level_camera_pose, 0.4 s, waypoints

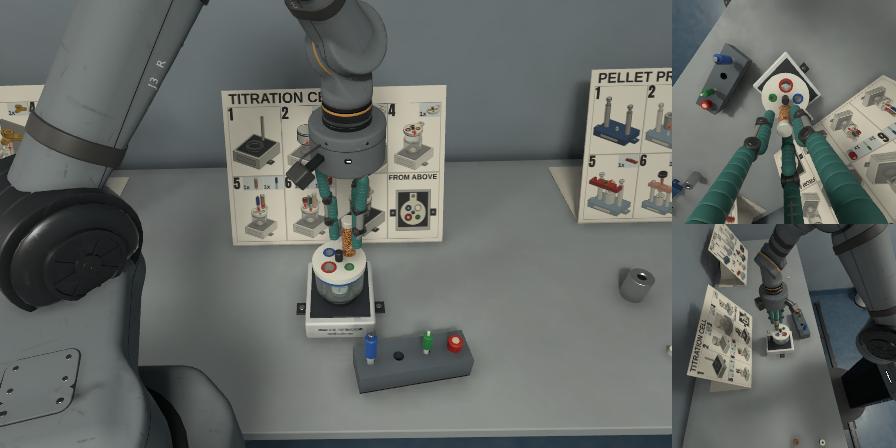R 5 524 538, 0 100 0, -100 0 0, 30. Base. Camera 702, -2 69 73, 100 3 0
R501631385500600500400500500030 B500500500

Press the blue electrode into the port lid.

R501630385500600500400500500030
